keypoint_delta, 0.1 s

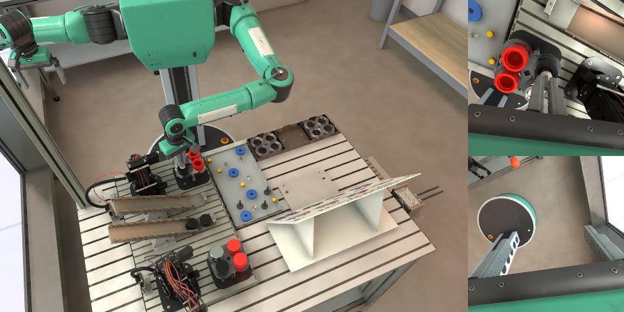R -644 757 922, -1 100 1, -98 -1 -21, 110. L -198 969 746, 0 100 0, -79 0 -62, 7. Base. Camera 1926, -1 78 62, 100 1 0

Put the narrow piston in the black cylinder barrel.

R500500500 L501506500505500505494500496 B500500500
